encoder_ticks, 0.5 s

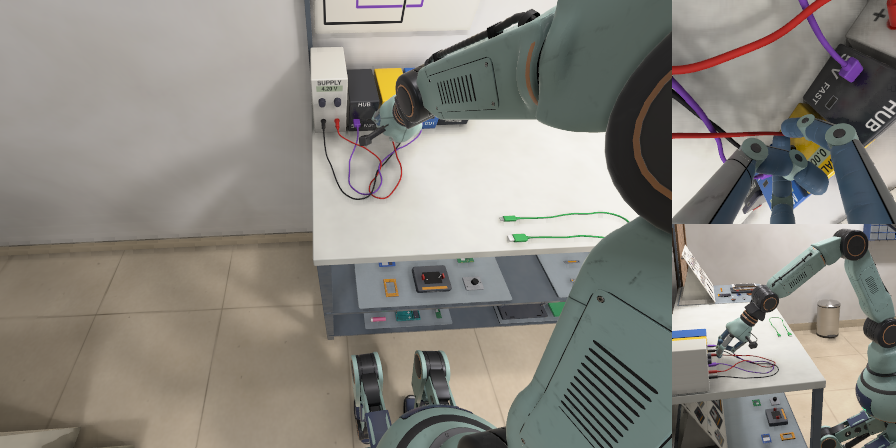R joints -6 9 103 -20 16 23, 612 38 34, 64 -2 -77, 77 -1 64, 14, tips 0 28 100, 8 1 142, -8 2 142. Torso joints 79. Base. Camera 74 205 451, 55 -4 -84, -7 -100 0
1984,2149,3221,1820,2233,2315,14,0,28,100,8,1,142,-8,2,142,79,0,0,2048

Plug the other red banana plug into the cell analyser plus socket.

1986,2170,3182,1843,2249,2290,13,0,28,101,-8,-2,132,7,-2,133,79,0,0,2048
